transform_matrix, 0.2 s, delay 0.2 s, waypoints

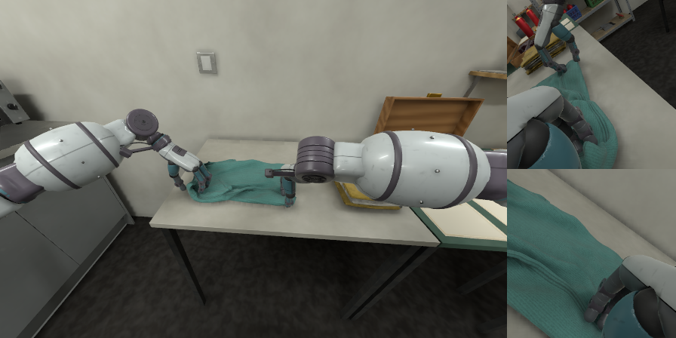R 698 -90 26, 0 0 -100, 100 2 0, 32, tips 21 32 153, 30 84 155, 6 84 154. L 722 254 34, 1 0 -100, 2 100 0, 47, tips 21 -24 153, 30 -92 155, 6 -92 154. Base. Head 3 35. Camera 266 5 444, 82 4 -57, 5 -100 0
right matrix: -0.018 1.000 -0.004 0.698 1.000 0.018 -0.001 -0.090 -0.001 -0.004 -1.000 0.026; gripper: 0.032; thumb: 0.021 0.032 0.153; index: 0.030 0.084 0.155; middle: 0.006 0.084 0.154
left matrix: -1.000 0.024 0.005 0.722 0.024 1.000 -0.003 0.254 -0.006 -0.003 -1.000 0.034; gripper: 0.047; thumb: 0.021 -0.024 0.153; index: 0.030 -0.092 0.155; middle: 0.006 -0.092 0.154
base: 0.000 0.000 0.000
head: 0.052 0.613

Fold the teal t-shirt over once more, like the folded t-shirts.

right matrix: -0.018 1.000 -0.003 0.698 1.000 0.018 -0.002 -0.090 -0.002 -0.003 -1.000 0.026; thumb: 0.021 0.031 0.153
left matrix: -1.000 0.024 0.005 0.722 0.024 1.000 -0.004 0.256 -0.005 -0.003 -1.000 0.035; gripper: 0.037; thumb: 0.021 -0.030 0.153; index: 0.030 -0.087 0.155; middle: 0.006 -0.087 0.154
base: -0.001 0.000 0.000
head: 0.054 0.616
